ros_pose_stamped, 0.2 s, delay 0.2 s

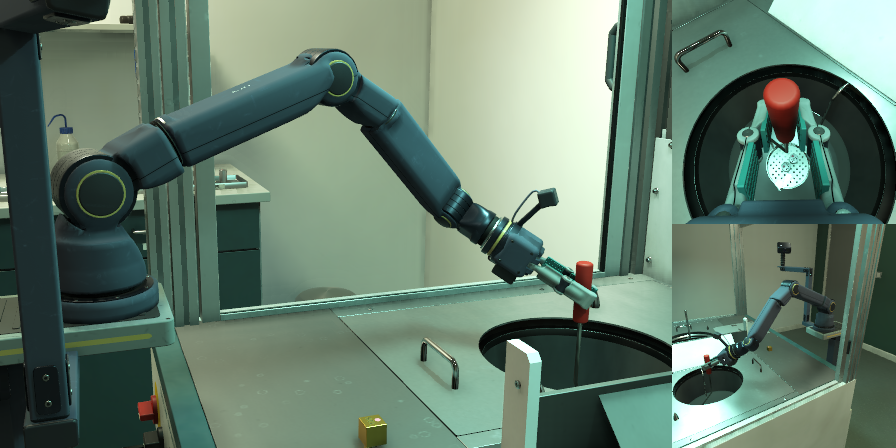R 776 -18 90, 67 -56 -50, -64 -77 0, 22. Camera 107 -867 425, 31 92 -22, 95 -32 0
pose: {position: {x: 0.7758, y: -0.0178, z: 0.0897}, orientation: {x: 0.813, y: -0.296, z: 0.471, w: 0.170}}
gripper: {position: 0.0216}

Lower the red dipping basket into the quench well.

pose: {position: {x: 0.7748, y: -0.0180, z: 0.0894}, orientation: {x: 0.814, y: -0.296, z: 0.470, w: 0.170}}
gripper: {position: 0.0000}
